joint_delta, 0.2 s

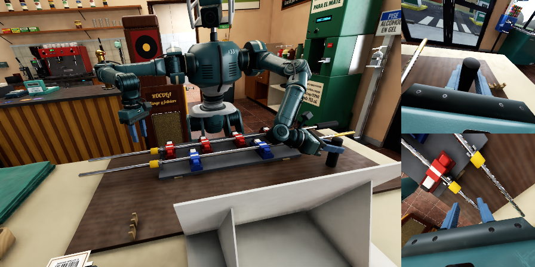R joints 103 84 -107 116 -91 86 -26, 368 -400 135, 1 -1 -100, 84 -54 1, 41. L joints 84 9 -127 61 -132 106 135, 587 281 88, 26 93 -26, 96 -26 1, 30. Torso joints 381. Base. Camera 1056 -256 438, -90 13 -43, 18 98 -7

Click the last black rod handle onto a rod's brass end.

L501501500502500500501470 B500500500
